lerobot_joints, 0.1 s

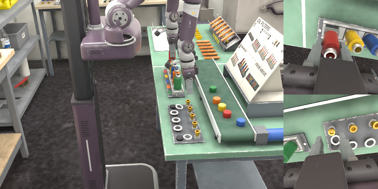R joints -6 48 24 115 -2 -12 8, 366 -153 963, 9 2 -100, 0 -100 -2, 39. L joints 15 40 32 112 0 -4 -15, 337 262 980, 0 0 -100, 0 -100 0, 40. Torso joints 913. Base. Camera 118 -1517 1683, 2 88 -47, 100 -4 -4
{"right_j1.pos": -6.4, "right_j2.pos": 48.2, "right_j3.pos": 23.6, "right_j4.pos": 114.6, "right_j5.pos": -1.6, "right_j6.pos": -11.9, "right_j7.pos": 8.1, "right_grip.pos": 42, "left_j1.pos": 14.9, "left_j2.pos": 39.6, "left_j3.pos": 31.7, "left_j4.pos": 112.1, "left_j5.pos": 0.5, "left_j6.pos": -3.8, "left_j7.pos": -15.2, "left_grip.pos": 42, "t1.pos": 913.5, "forward.pos": 0.0, "left.pos": 0.0, "turn_left.pos": 0.0}

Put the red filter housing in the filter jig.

{"right_j1.pos": -6.6, "right_j2.pos": 52.4, "right_j3.pos": 21.9, "right_j4.pos": 110.0, "right_j5.pos": 1.0, "right_j6.pos": -4.1, "right_j7.pos": 6.2, "right_grip.pos": 42, "left_j1.pos": 14.8, "left_j2.pos": 39.4, "left_j3.pos": 31.8, "left_j4.pos": 112.3, "left_j5.pos": -0.3, "left_j6.pos": -3.9, "left_j7.pos": -14.5, "left_grip.pos": 32, "t1.pos": 913.7, "forward.pos": -0.1, "left.pos": -0.1, "turn_left.pos": 0.0}
